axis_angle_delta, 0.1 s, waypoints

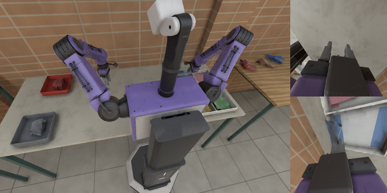R 514 -431 928, 46 -2 -89, -89 3 -46, 3. L 473 270 965, -17 -5 -98, 94 -29 -15, 44. Base. Camera -306 190 1667, 63 -17 -76, -23 -97 3

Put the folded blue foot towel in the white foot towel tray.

right position: -2.0 0.0 -2.0; rotation: -0.02 -1.00 -0.09 0.5; gripper: 0.1
left position: 0.0 0.0 0.0
base: 0.1 0.0 0.0
